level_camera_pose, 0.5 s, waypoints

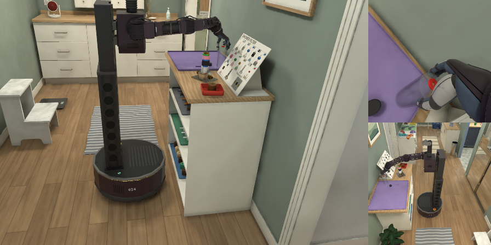R 286 464 2013, 0 100 0, 93 0 38, 52, tips 13 9 104, 20 74 106, 5 74 105, -8 34 52, -17 33 47. Base. Camera 1463, 2 46 89, 100 -5 0
R572616753500600500593500538052t500500500i500500500m500500500r500500500l500500500 B500500500

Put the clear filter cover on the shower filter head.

R566597743500600500594500534037t500510499i500497500m500490499r500500498l500500497
